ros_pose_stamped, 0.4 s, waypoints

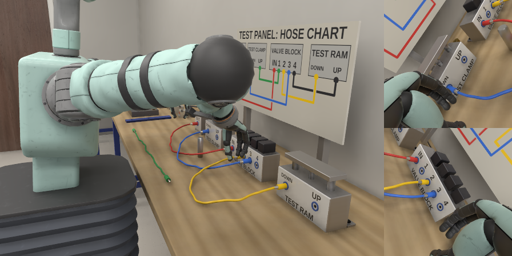R 431 -171 114, 3 -2 -100, 92 39 2, 27, tips 12 19 105, 20 59 106, 5 59 105. L 427 304 113, 3 1 -100, -92 38 -2, 27, tips 13 -20 104, 20 -59 106, 5 -59 105. Base. Camera 59 -868 411, 32 91 -27, 94 -34 0
right_pose: {position: {x: 0.4311, y: -0.1707, z: 0.1136}, orientation: {x: 0.554, y: 0.833, z: 0.001, w: 0.016}}
right_gripper: {position: 0.0266}
right_thumb: {thumb_x: 0.0122, thumb_y: 0.0194, thumb_z: 0.1046}
right_index: {index_x: 0.0198, index_y: 0.0587, index_z: 0.1058}
right_middle: {middle_x: 0.0052, middle_y: 0.0585, middle_z: 0.1052}
left_pose: {position: {x: 0.4270, y: 0.3043, z: 0.1129}, orientation: {x: -0.555, y: 0.832, z: -0.003, w: 0.013}}
left_gripper: {position: 0.0265}
left_thumb: {thumb_x: 0.0125, thumb_y: -0.0197, thumb_z: 0.1043}
left_index: {index_x: 0.0197, index_y: -0.0588, index_z: 0.1056}
left_middle: {middle_x: 0.0054, middle_y: -0.0589, middle_z: 0.1052}
base: {forward: 0.0000, left: 0.0000, turn_left: 0.000}

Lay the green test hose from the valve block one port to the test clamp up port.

right_pose: {position: {x: 0.4232, y: -0.1431, z: 0.1006}, orientation: {x: 0.686, y: 0.727, z: -0.002, w: 0.002}}
right_gripper: {position: 0.0264}
right_thumb: {thumb_x: 0.0122, thumb_y: 0.0195, thumb_z: 0.1046}
right_index: {index_x: 0.0203, index_y: 0.0592, index_z: 0.1053}
right_middle: {middle_x: 0.0051, middle_y: 0.0589, middle_z: 0.1053}
left_pose: {position: {x: 0.4191, y: 0.4137, z: 0.0994}, orientation: {x: -0.690, y: 0.724, z: 0.000, w: 0.003}}
left_thumb: {thumb_x: 0.0123, thumb_y: -0.0193, thumb_z: 0.1044}
left_index: {index_x: 0.0196, index_y: -0.0587, index_z: 0.1056}
